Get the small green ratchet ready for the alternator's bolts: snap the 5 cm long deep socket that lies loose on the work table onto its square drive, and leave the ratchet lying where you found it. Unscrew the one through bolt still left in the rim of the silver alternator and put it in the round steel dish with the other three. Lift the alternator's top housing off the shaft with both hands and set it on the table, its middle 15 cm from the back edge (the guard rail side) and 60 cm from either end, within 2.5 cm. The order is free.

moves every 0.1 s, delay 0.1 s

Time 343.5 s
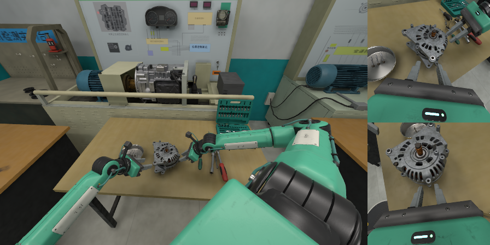C538 R494659376436574518527500596030e612583340 L454648357548567557577499436043e391621241

R500497499e501504502 Le498508504
Re501505502 Le497509504
Re501505503 Le497510505
Re501505503 Le497512505
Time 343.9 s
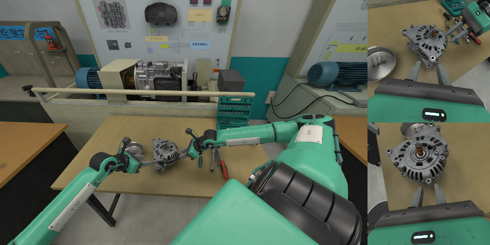C538 R494653376436574518527500596030e613578341 L454642357548567557577499436043e389619242

R499498499e501505502 Le497512505
R499498499e501506502 Le497511505
Re501506501 Le497511505
R500498499e501506501 Le497511506
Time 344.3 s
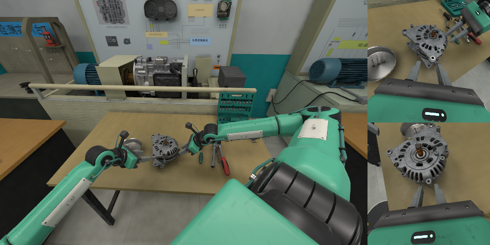C538 R494644376436575518527500596030e613571342 L454633357548567557577499436043e388615244

Re501505501 Le497511506
Re501506500 Le498512506
Re501506500 Le498511505
Re501506500 Le498509505
